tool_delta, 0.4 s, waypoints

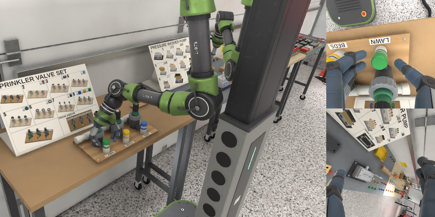R 331 471 1579, -9 60 79, -7 -80 60, 126, tips 0 -75 146, 12 74 147, -12 74 147. L -164 719 926, 3 100 6, -82 6 -56, 51, tips 0 34 145, 12 -33 147, -12 -35 147. Camera 792, 5 50 86, 99 -11 0

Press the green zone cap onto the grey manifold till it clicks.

R500500500i500500500m500500500 L499499486500500500529t500518500i500483500m500484500
